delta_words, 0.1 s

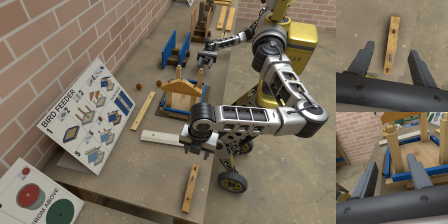R 200 685 1016, -28 1 -96, -96 0 28, 48. L 94 622 405, 3 99 12, 93 2 -36, 56. Base. Camera 794, 0 72 69, 100 0 0

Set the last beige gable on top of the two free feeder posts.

R right 0 L left 10 down 19 near 37 tipnear 6 ccw 4 tipleft 2 B500500500
